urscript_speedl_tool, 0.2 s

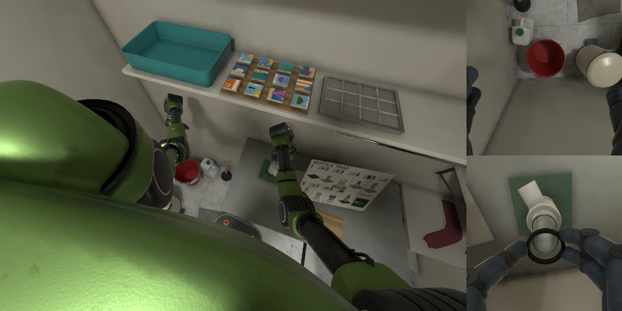R 270 807 389, -3 100 1, -92 -3 40, 32, tips 0 -25 145, 12 24 146, -12 24 146. L -343 830 566, 0 100 0, -45 0 -89, 126, tips 0 75 145, 12 -74 147, -12 -74 147. Base. Camera 1029, 0 89 45, 100 0 0

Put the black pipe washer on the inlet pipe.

speedl(in_tool([0.003, 0.000, 0.020, 0.00, 0.00, 0.00]), a=5) # right
rq_move(220) # right
set_thumb([0.000, 0.000, 0.000]) # right
set_index([0.000, 0.000, 0.000]) # right
set_middle([0.000, 0.000, 0.000]) # right
speedl(in_tool([0.000, 0.000, 0.000, 0.00, 0.00, 0.00]), a=5) # left
rq_move(0) # left
set_thumb([0.000, 0.000, 0.000]) # left
set_index([0.000, 0.000, 0.000]) # left
set_middle([0.000, 0.000, 0.000]) # left
set_base([0.000, 0.000, 0.00])
